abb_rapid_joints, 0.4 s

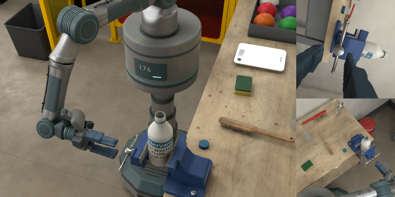R joints 21 80 74 71 99 -66, 599 27 65, 1 100 0, 0 0 100, 46. Torso joints 330. Camera 1278 435 980, -68 -28 -67, -35 94 -3
MoveAbsJ [21.3,79.9,74.4,71.1,98.6,-65.9], vmax, fine, tool0;
g_MoveTo 45.9;
Set_torso [330.0];

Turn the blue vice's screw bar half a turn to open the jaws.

MoveAbsJ [17.7,78.9,77.7,74.1,96.6,-67.6], vmax, fine, tool0;
